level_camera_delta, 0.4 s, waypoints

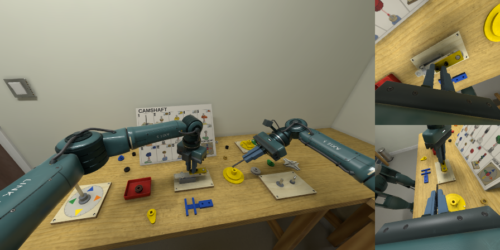R 237 347 382, -81 58 -13, -15 1 99, 4. L 16 411 388, 1 100 0, 83 -1 -56, 15. Base. Camera 1311, 0 46 89, 100 0 0

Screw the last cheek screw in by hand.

R500500500500500500496 L500500500500498500496 B500500500
